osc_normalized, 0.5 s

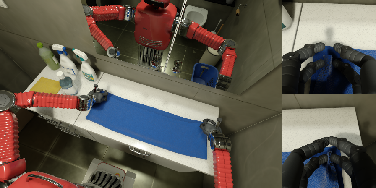R 674 -552 66, 70 0 -71, 0 -100 0, 0, tips 18 -4 147, 18 5 148, -18 9 145, -18 -8 145. L 661 164 33, 71 -1 -71, -1 -100 1, 14, tips 18 15 146, 18 -15 146, -18 -15 146, -18 15 147. Camera 257 -206 922, 48 11 -87, 32 -95 5

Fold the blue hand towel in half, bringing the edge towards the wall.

[0.000, 0.000, 0.000, 0.000, 0.000, 0.000, 1.00, 0.000, 0.000, 0.000, 0.000, 0.000, 0.000, 0.000, 0.000, 0.000, 0.000, 0.000, 0.000, -0.002, -0.008, 0.003, 0.000, 0.000, 0.000, 1.00, 0.000, -0.039, 0.001, 0.000, 0.038, 0.000, 0.000, 0.043, 0.001, 0.000, -0.045, 0.002]
